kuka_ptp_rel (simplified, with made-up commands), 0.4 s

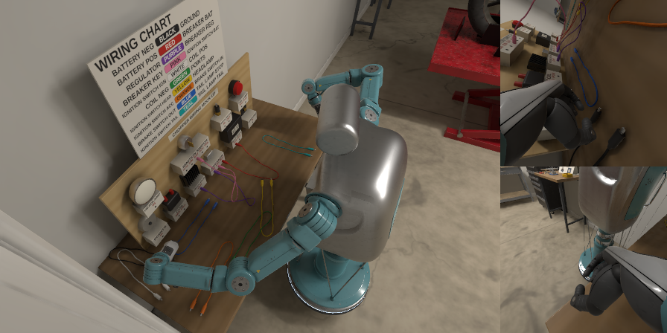R joints 129 87 -130 114 -69 108 104, 250 -451 900, -39 -47 -79, -48 84 -26, 10, tips 18 29 107, 17 65 107, 6 43 74. L joints 50 46 -3 55 79 -86 -108, 578 491 827, 41 8 -91, -19 98 0, 10, tips 17 -29 106, 17 -65 108, 6 -43 74. Torso joints 233. Base. Camera 15 678 1927, 35 -52 -78, -87 -49 -6

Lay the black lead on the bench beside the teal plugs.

R: GRIP(10.2)
L: PTP_REL {A1 -0.73, A2 -1.20, A3 -0.06, A4 -2.18, A5 -1.10, A6 3.08, A7 -1.16}
L: GRIP(10.1)
